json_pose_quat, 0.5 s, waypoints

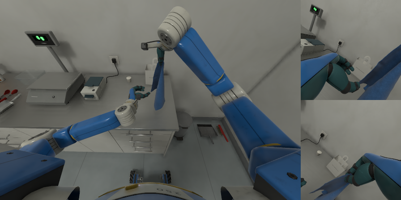R 610 -50 1287, 21 0 -98, 98 0 21, 0, tips 15 39 125, 20 50 125, 5 47 126. L 572 30 1123, 62 -72 -32, -76 -65 0, 36, tips 15 -21 124, 22 -73 125, 4 -72 125. Base. Head 0 48. Camera 133 1 1532, 67 0 -74, 0 -100 0
{"right": {"position": [0.610, -0.050, 1.287], "rotation": [0.074, 0.703, 0.704, 0.074], "gripper": 0.000, "thumb": [0.015, 0.039, 0.125], "index": [0.020, 0.050, 0.125], "middle": [0.005, 0.047, 0.126]}, "left": {"position": [0.572, 0.030, 1.123], "rotation": [0.242, 0.740, -0.339, 0.529], "gripper": 0.036, "thumb": [0.015, -0.021, 0.124], "index": [0.022, -0.073, 0.125], "middle": [0.004, -0.072, 0.125]}, "base": [0.000, 0.000, 0.000], "head": [-0.001, 0.837]}

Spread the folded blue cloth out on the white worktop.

{"right": {"thumb": [0.017, 0.058, 0.118], "index": [0.019, 0.037, 0.120], "middle": [0.005, 0.041, 0.122]}, "left": {"position": [0.571, 0.030, 1.123], "thumb": [0.015, -0.022, 0.124]}}
